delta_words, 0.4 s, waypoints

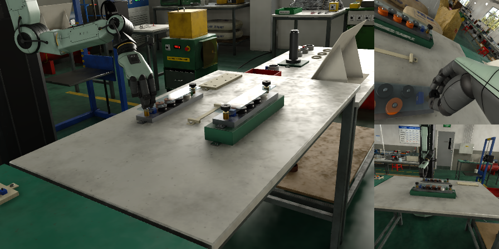R -159 372 1154, 1 100 0, 41 0 -91, 18, tips 19 36 148, 31 72 150, 8 75 149, -13 52 67. Base. Camera 435, -2 37 93, 100 6 0

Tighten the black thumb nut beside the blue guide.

R near 1 cw 30 close 15t502514496i499494498m499494498r500500500 B500500500
